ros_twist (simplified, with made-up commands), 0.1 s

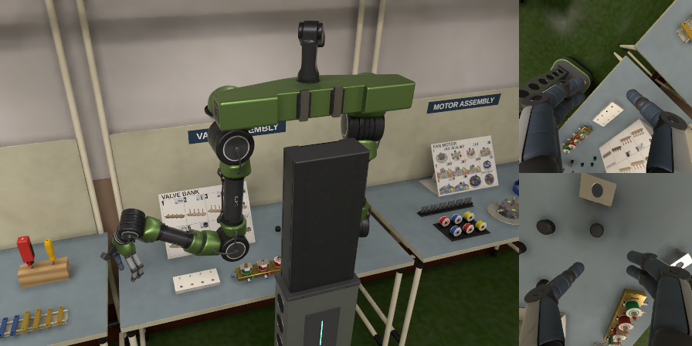R 443 -270 917, -1 2 -100, -95 -30 0, 61, tips 0 -40 146, 12 38 146, -12 38 146. L 122 581 1137, 0 0 -100, 82 57 0, 60, tips 0 39 145, 12 -38 146, -12 -38 147. Base. Camera -1059 483 2111, 84 -26 -48, -30 -95 0

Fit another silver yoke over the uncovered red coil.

right_twist: {linear: {x: 0.084, y: -0.243, z: -0.063}, angular: {x: -0.01, y: -0.01, z: -0.81}}
right_gripper: {position: 0.061}
right_thumb: {thumb_x: 0.000, thumb_y: 0.000, thumb_z: 0.000}
right_index: {index_x: 0.000, index_y: 0.000, index_z: 0.000}
right_middle: {middle_x: 0.000, middle_y: 0.000, middle_z: 0.000}
left_twist: {linear: {x: 0.000, y: 0.000, z: 0.000}, angular: {x: 0.00, y: 0.00, z: 0.00}}
left_gripper: {position: 0.060}
left_thumb: {thumb_x: 0.000, thumb_y: 0.000, thumb_z: 0.000}
left_index: {index_x: 0.000, index_y: 0.000, index_z: 0.000}
left_middle: {middle_x: 0.000, middle_y: 0.000, middle_z: 0.000}
cmd_vel: {linear: {x: 0.000, y: 0.000}, angular: {z: 0.00}}
